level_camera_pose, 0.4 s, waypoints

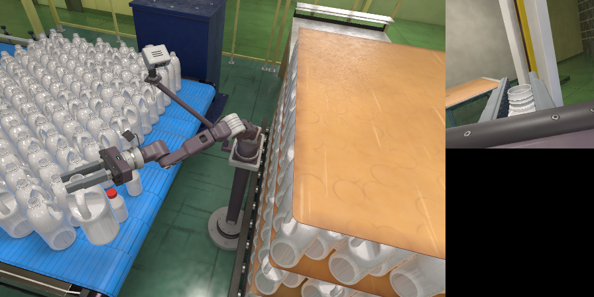R -348 538 389, -76 -11 -64, -64 0 77, 30. Camera 1862, 6 70 71, 100 -9 0
R413634347424489436436500577030

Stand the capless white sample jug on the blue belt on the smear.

R403649352419490443442500582023
